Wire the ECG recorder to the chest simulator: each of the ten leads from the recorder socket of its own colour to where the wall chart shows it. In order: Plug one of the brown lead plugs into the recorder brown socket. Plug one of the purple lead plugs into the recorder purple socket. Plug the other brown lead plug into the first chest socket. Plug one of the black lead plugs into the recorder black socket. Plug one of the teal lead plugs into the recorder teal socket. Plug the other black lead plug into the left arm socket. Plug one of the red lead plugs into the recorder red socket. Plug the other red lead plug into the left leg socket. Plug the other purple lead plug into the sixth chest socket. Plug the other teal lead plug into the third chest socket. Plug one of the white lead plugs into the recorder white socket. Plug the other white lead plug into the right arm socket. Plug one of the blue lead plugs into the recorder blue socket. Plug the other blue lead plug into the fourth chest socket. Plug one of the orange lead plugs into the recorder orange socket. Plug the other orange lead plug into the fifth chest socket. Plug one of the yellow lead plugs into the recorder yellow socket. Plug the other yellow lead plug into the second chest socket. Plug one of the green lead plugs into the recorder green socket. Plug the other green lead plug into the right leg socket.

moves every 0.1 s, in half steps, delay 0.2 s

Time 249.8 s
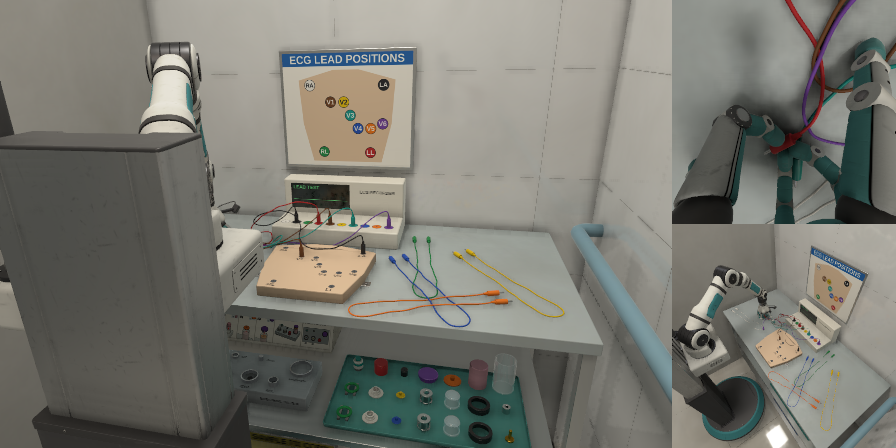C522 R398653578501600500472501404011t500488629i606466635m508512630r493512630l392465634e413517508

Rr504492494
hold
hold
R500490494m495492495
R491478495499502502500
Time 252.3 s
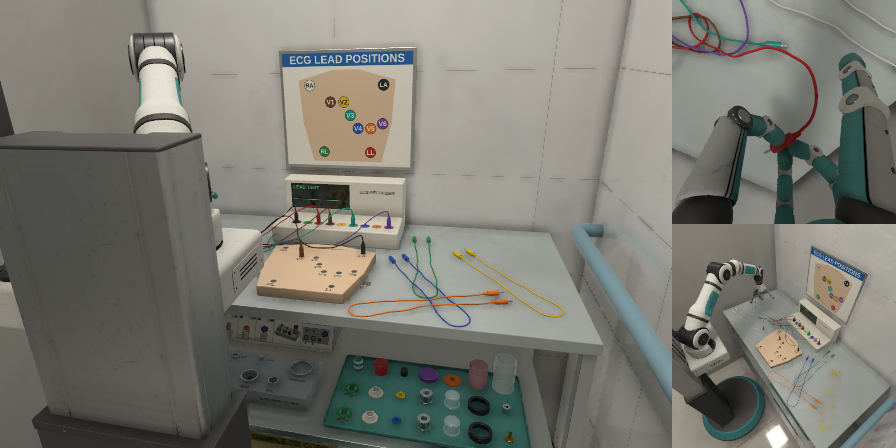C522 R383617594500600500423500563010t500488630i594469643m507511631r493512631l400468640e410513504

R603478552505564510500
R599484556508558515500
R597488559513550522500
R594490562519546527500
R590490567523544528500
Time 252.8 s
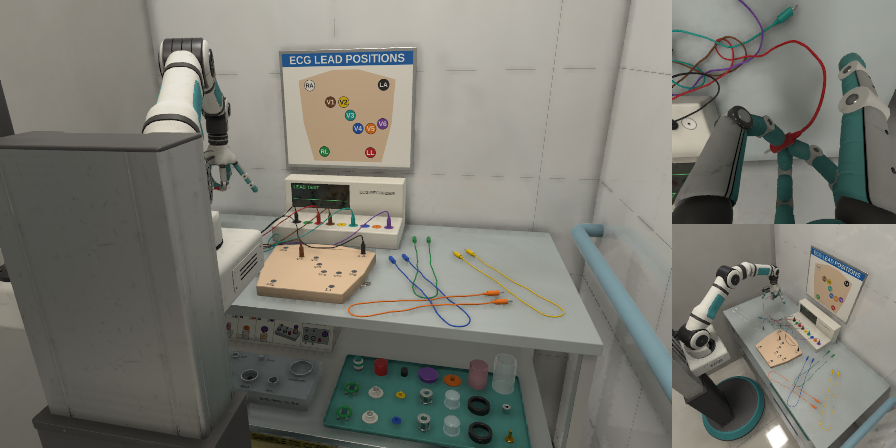C522 R410612609491599505472492596010t500488630i594469643m507511631r493512631l400468640e424517509

R584492567528544526500
R580494563527540523500
R578494557524534518500
R567500542516522512500
R549502526509510505500
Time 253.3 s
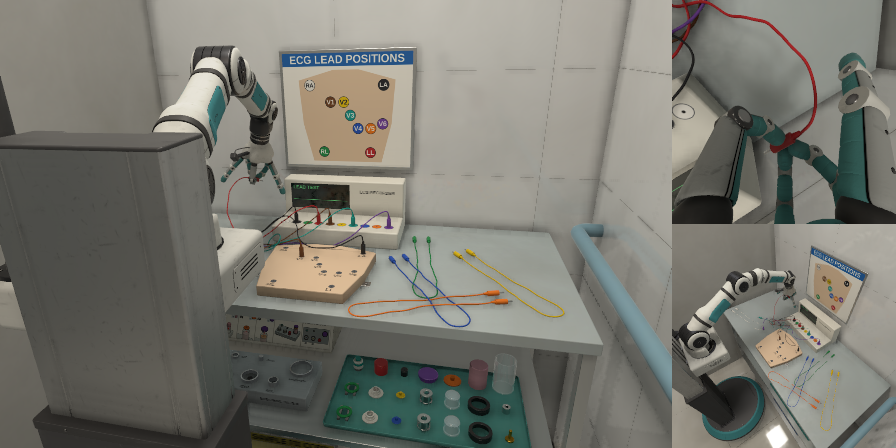C522 R432610628475591532515471594010t500488630i594469643m507511631r493512631l400468640e438521511

R528500511
hold
hold
R500498497
Rt500509494i504499497r497505501l496499497
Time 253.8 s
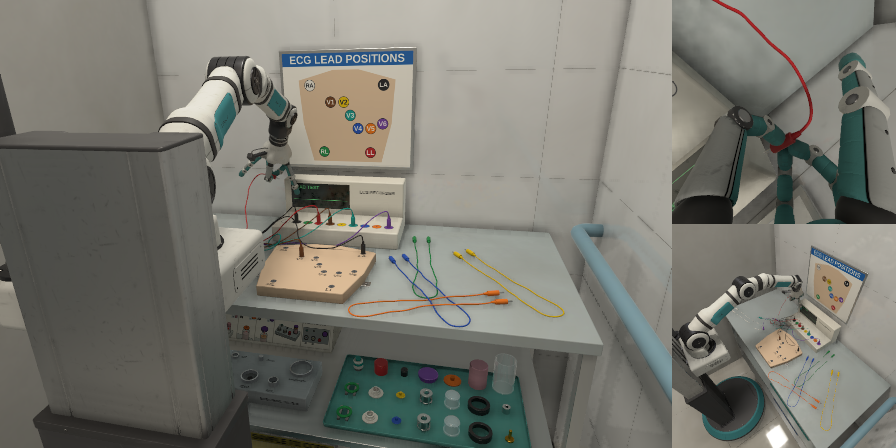C522 R441611633475589539523466591010t500488630i594469643m507511631r493512631l400468640e441525512

Rr497504500
Ri505499497m496492493r494507505
Ri506498496m496491493r497501503l496499497
Ri506498495r500497502l496499497
Rr502497501l496499497
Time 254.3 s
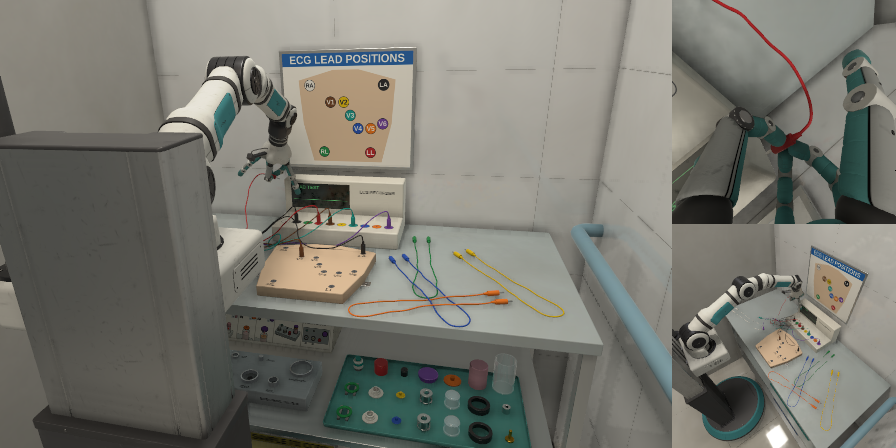C522 R441611633475589539523466591013t500489630i598468640m506512632r489517634l397467638e441525512

Ri505499496l496499497
Ri508498494r503497501l497499497
hold
hold
hold
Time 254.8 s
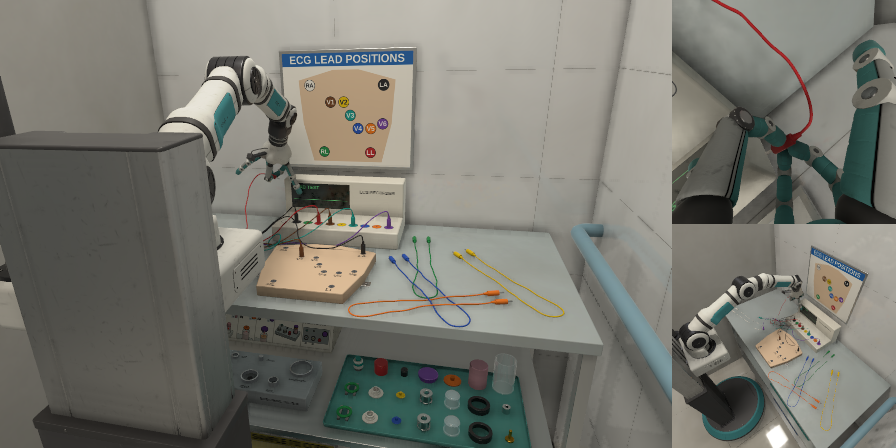C522 R441611633475589539523466591012t500489630i607465634m506512631r491515636l392465634e441525512

R511500491
R520502486
R524500484501502498500
R519496487501502496500
R512492489498504493500
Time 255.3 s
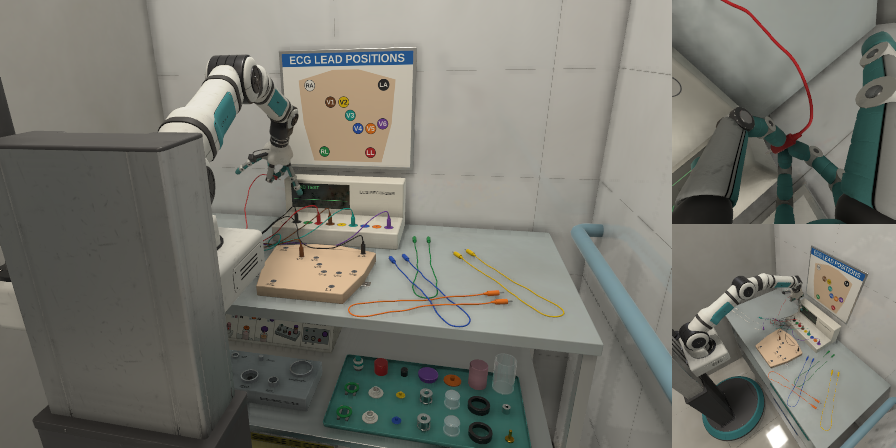C522 R443611632475589539523466591011t500489630i609465632m506512632r491514637l394466636e443523511

R508490491496504489500
R508490494496504486500
R511490494496506486500
R511490494496506486500
R511490494498504487500
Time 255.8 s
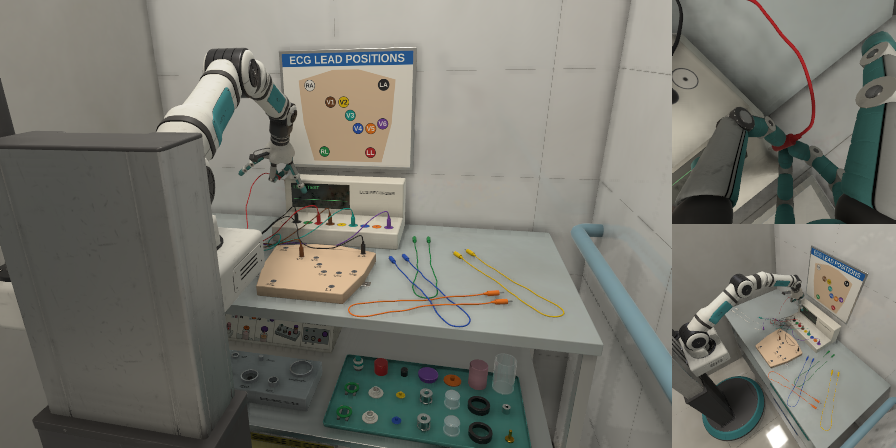C522 R446610630484591538523466591011t500489631i610465632m506512631r492515637l394466636e441520510

R510492495498504487500i502499498r495502503
R511492494496506486500r493502504
R511492494496506486500r493503504
R511492494498506487500r498503503
R511494494498504487500
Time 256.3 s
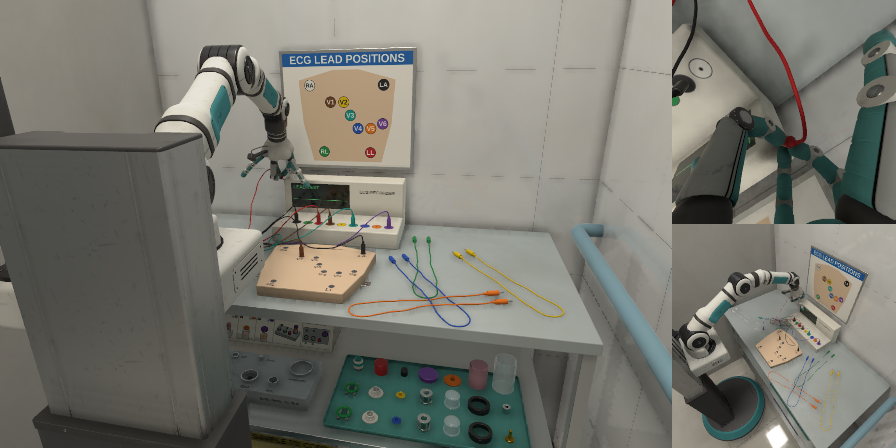C522 R449608629498593536523466591014t500489631i611464630m507512632r487516640l394466636e438519510

R514494493496504489500r502501500
R518494492497504492500
R519494490500502494500
R510492485
R497486476
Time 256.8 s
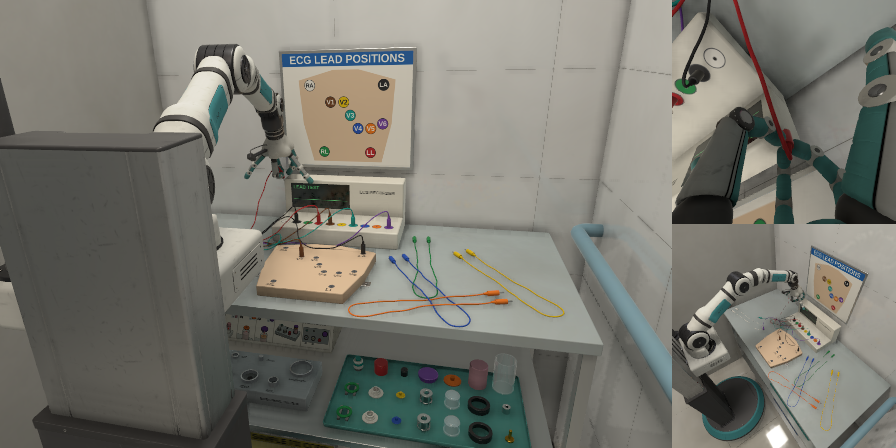C522 R452607628507594533523466591016t500489630i611464630m508513632r487518642l394466636e437518509

R491482450497500500500
R491482421496500502500
R498490392493500505500
R506500373489500506500
R513506366486500507500
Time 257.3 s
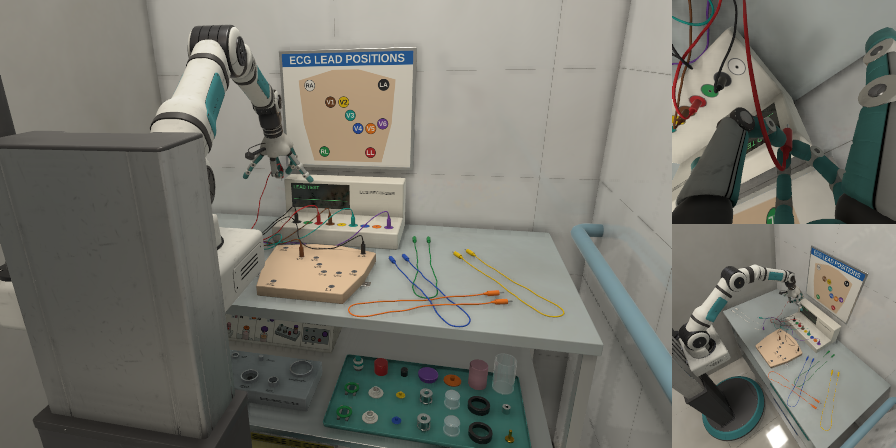C522 R451604615507594532523467592016t500490630i611464630m507513632r487518642l394466636e436503499

R518508365485500508500
R528506369486500507500
R537502371488500505500
R547500374488500505500
R556500377489500506500
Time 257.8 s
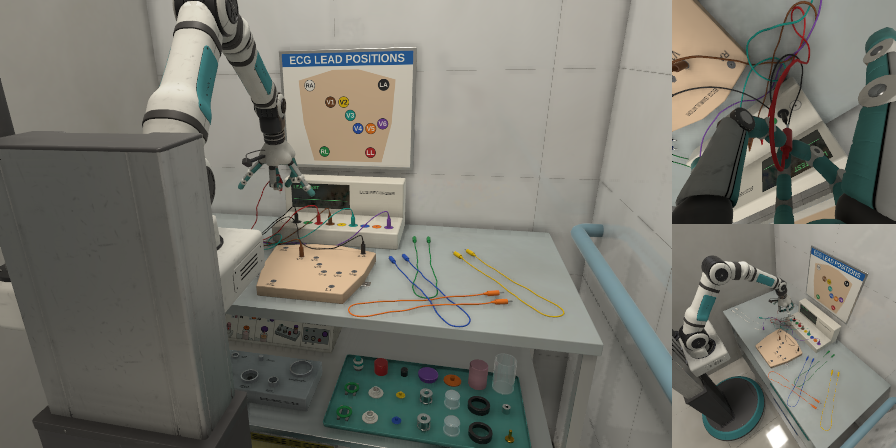C522 R456606580502597522524478594015t500490630i611464630m507513632r487518642l394466636e439487481

R560504378489500506500
R560504378490500505500
R562504376489500504500
R562502376489500504500
R565500379490498505500
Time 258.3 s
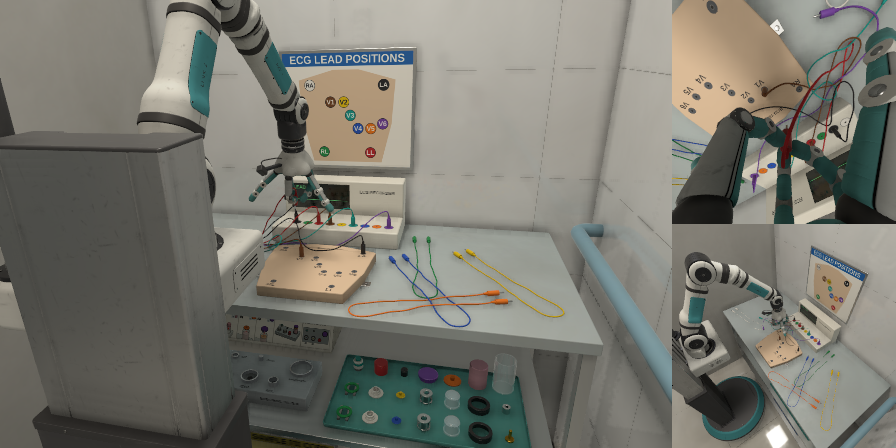C522 R471607547497599514525487596015t500490630i611464630m507513632r487518642l394466636e443479464

R566500380490498505500
R565504379489500504500
R558512384490500502500
R547540403492500503500
R536568428493500502500
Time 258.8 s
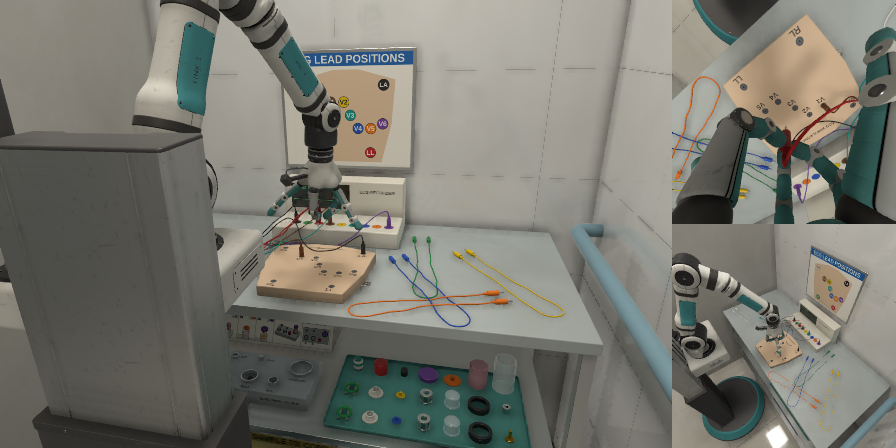C522 R487608515493600506525496597015t500490629i611464630m506513632r487518642l394466636e446476452

R523586461
R509588487
R501578496
R500560497
R500534497500500500500
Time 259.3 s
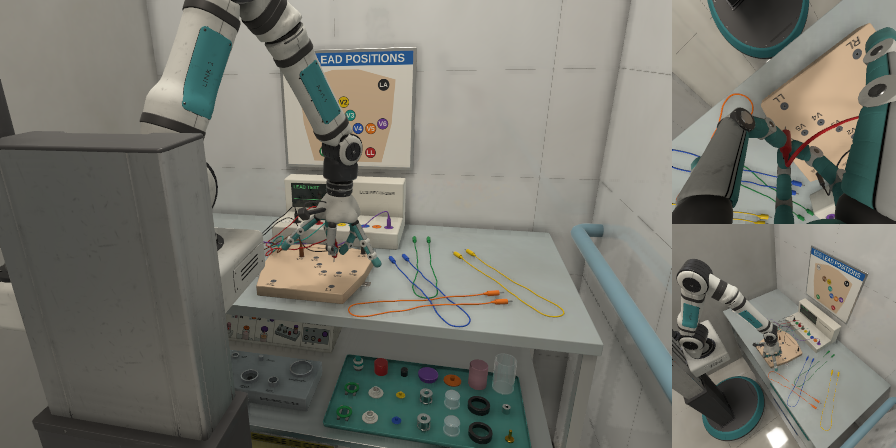C522 R494628502491600502525500597015t500490629i612464630m506513632r487518642l394466636e459482461

hold
hold
hold
hold
hold
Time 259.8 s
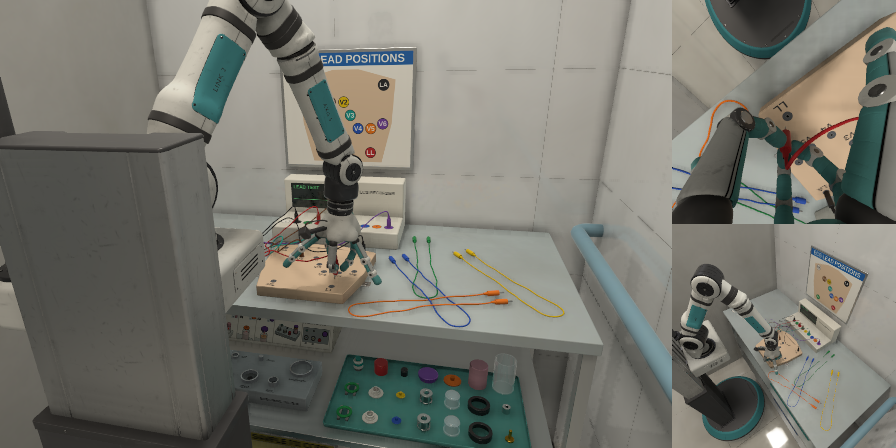C522 R494634502491600502525500597015t500490629i612464630m506513632r487518642l394466636e461485464

hold
R500498500
hold
R498498499
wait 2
R498504499500500494500
R496510499498500490500
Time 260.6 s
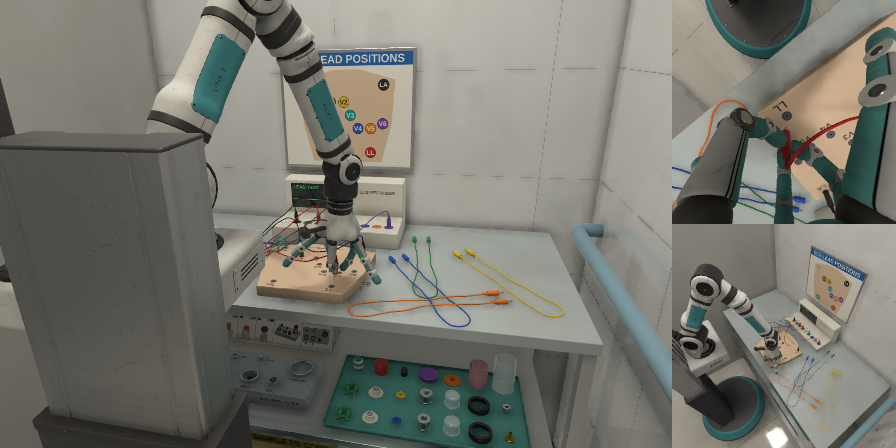C522 R494634502491600502525500597015t500490629i612464630m506513632r487518642l394466636e461485464

R496512499496500489500
R497510500498500490500
R498504499498500493500
hold
hold
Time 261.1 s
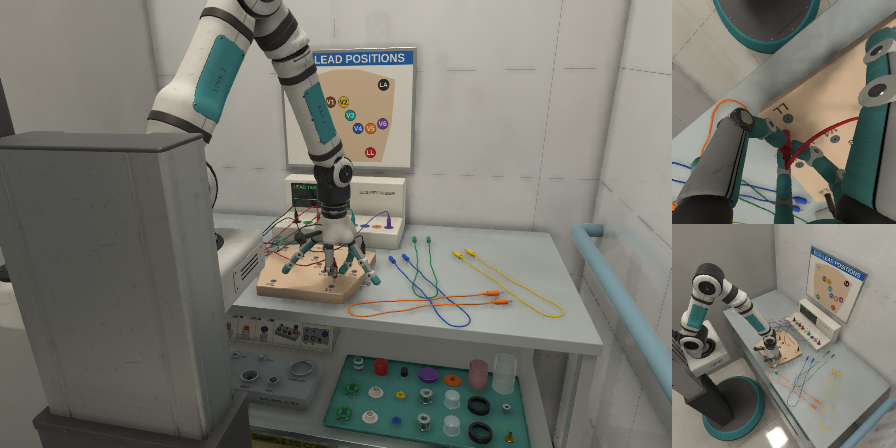C522 R493637502500600500525500597015t500490629i612464630m506513632r487518642l394466636e460485466

hold
R497502497
R494506498
R491508498
R490508497
R493506496
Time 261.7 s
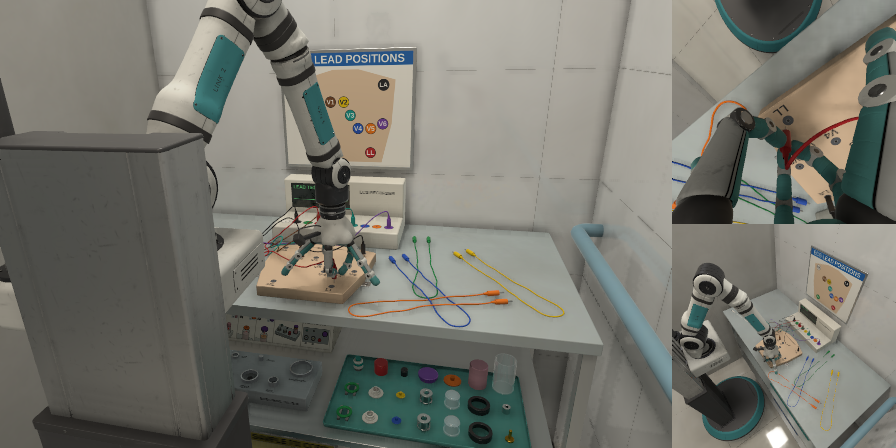C522 R492638502500600500525500597015t500490629i612464630m506513632r487518642l394466636e460485467

R497506497
R501506498
R501506498
R500506497
R500508497
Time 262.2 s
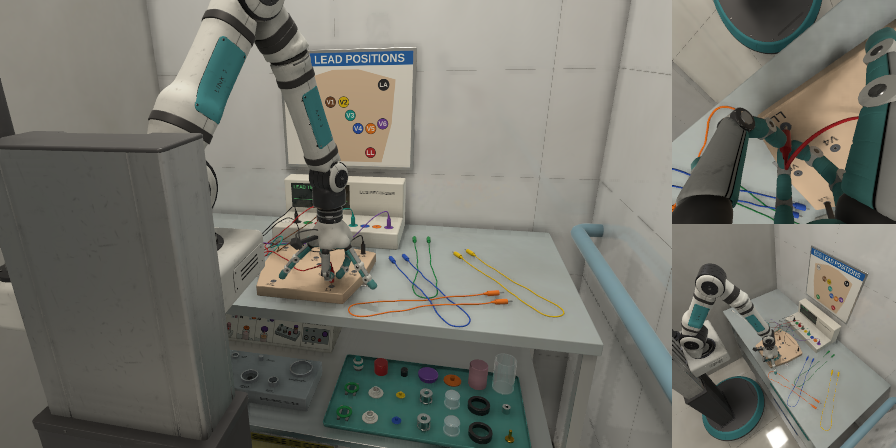C522 R491640502500600500525500597015t500490629i612464630m506513632r487518642l394466636e461486468

hold
hold
hold
R498504499
hold
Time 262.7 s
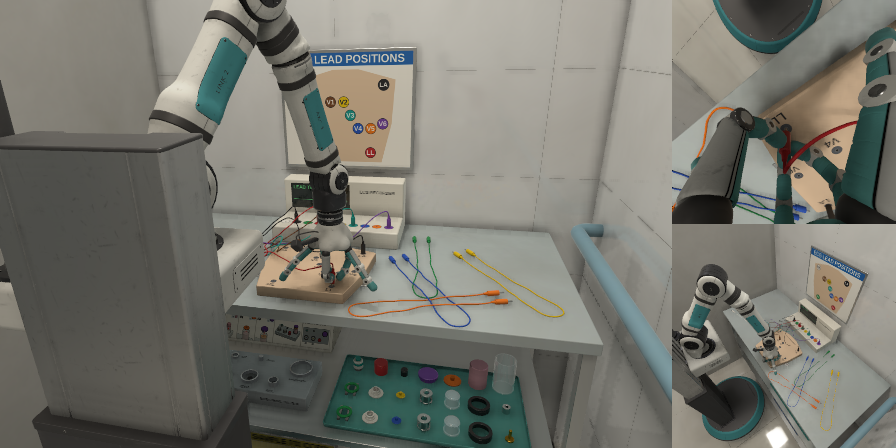C522 R491641502500600500525500597015t500491629i612464630m506513632r487518642l394466636e461487468

R498506499
R498508499
R500508500
R500508500
hold
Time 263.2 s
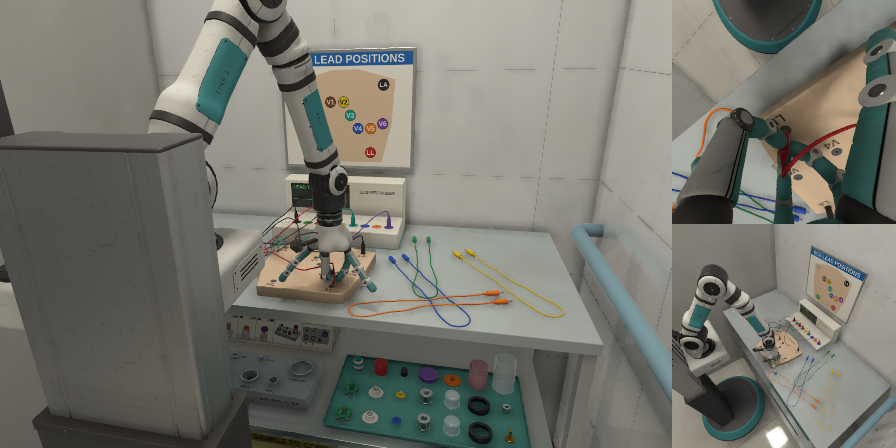C522 R491642502500600500525500597014t500491628i612464630m506512631r487518642l394466636e462487469

hold
hold
Rt500503498m498496497l498499498
Rt500499500m500500501l499500500
Rm500501500r500501500
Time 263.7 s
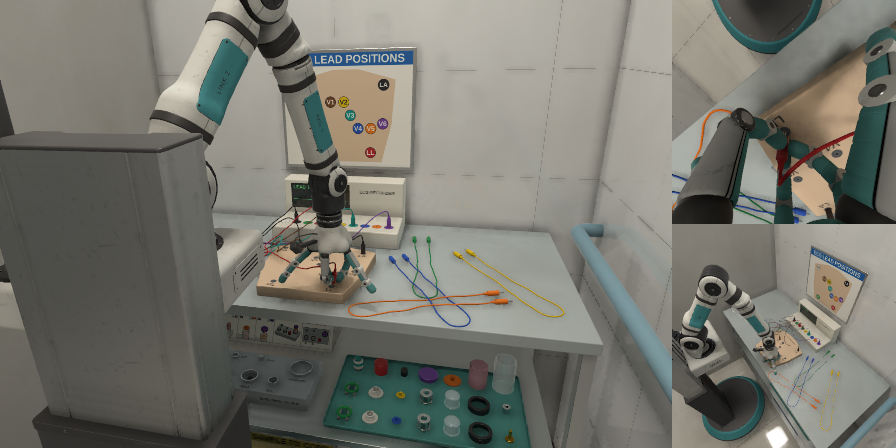C522 R491642502500600500525500597013t500492628i612464630m506511631r487518642l395466636e462488469

Rt500499500m501501500r499501500l499500499
Rt500499500m501502500r499502500
Rt500498500r498502500l502500502
Rt500496500m502504500r498503499
Rt500496500m502503500
